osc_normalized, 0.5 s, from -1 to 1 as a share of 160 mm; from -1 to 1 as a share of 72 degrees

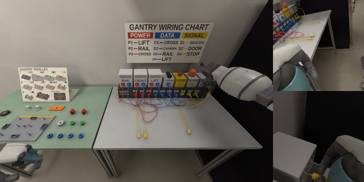R 881 -595 143, 35 0 -94, 5 -100 2, 0, tips 23 43 133, 27 70 137, 8 56 79. L 301 409 144, -22 -14 -97, -51 86 -1, 12, tips 24 -35 133, 26 -81 136, 9 -54 93. Base. Head 0 37. Camera 204 0 603, 80 0 -60, 0 -100 0

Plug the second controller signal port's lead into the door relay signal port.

[0.016, -0.003, 0.004, 0.000, 0.000, 0.000, 1.00, 0.000, 0.000, 0.000, 0.000, 0.000, 0.000, 0.000, 0.000, 0.000, 0.000, 0.000, 0.000, 0.000, 0.000, 0.000, 0.80, 0.000, 0.000, 0.000, 0.000, 0.000, 0.000, 0.000, 0.000, 0.000, 0.000, 0.000, 0.000, 0.000, 0.000]
